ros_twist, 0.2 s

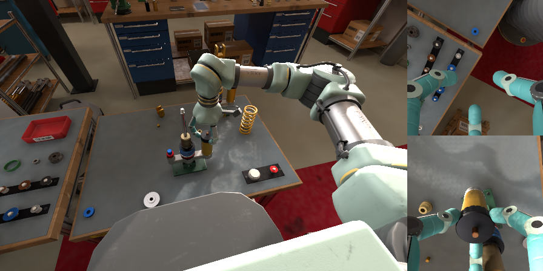R 473 -118 904, -1 0 -100, -65 76 1, 43, tips 0 -29 146, 26 14 146, -25 16 146. L 334 379 1130, 0 0 -100, -49 -87 0, 52, tips 0 34 147, 29 -17 147, -29 -17 146. Base. Head -13 50. Camera 100 -15 1364, 62 -15 -77, -23 -97 0

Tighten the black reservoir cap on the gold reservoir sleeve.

right_twist: {linear: {x: 0.000, y: 0.000, z: 0.000}, angular: {x: -0.04, y: 0.01, z: -0.46}}
right_gripper: {position: 0.028}
right_thumb: {thumb_x: 0.000, thumb_y: 0.000, thumb_z: 0.000}
right_index: {index_x: 0.000, index_y: 0.000, index_z: 0.000}
right_middle: {middle_x: 0.000, middle_y: 0.000, middle_z: 0.000}
left_twist: {linear: {x: 0.000, y: 0.000, z: 0.000}, angular: {x: 0.00, y: 0.00, z: 0.00}}
left_gripper: {position: 0.052}
left_thumb: {thumb_x: 0.000, thumb_y: 0.000, thumb_z: 0.000}
left_index: {index_x: 0.000, index_y: 0.000, index_z: 0.000}
left_middle: {middle_x: 0.000, middle_y: 0.000, middle_z: 0.000}
cmd_vel: {linear: {x: 0.000, y: 0.000}, angular: {z: 0.00}}
head: {pan: 0.00, tilt: 0.00}
